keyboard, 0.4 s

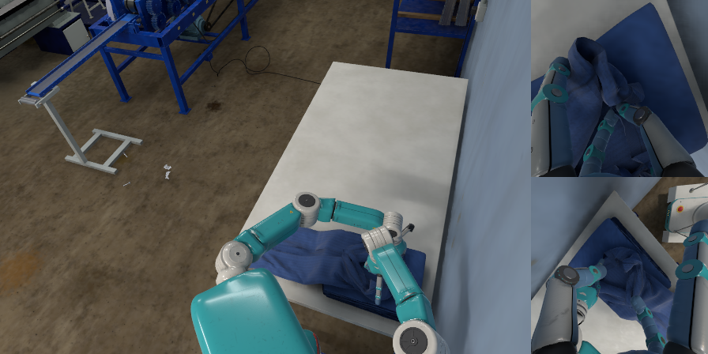R 244 1127 596, 21 98 7, -90 17 40, 45, tips 0 -29 123, 93 0 111, 0 29 123, -96 0 109. L 336 1330 766, 17 98 -1, 97 -17 -17, 0, tips 0 4 125, 75 0 122, 0 -9 125, -82 0 119. Base. Camera 1425, -8 74 67, 99 11 0

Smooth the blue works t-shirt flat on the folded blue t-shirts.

L> d14 r19 e2 l2
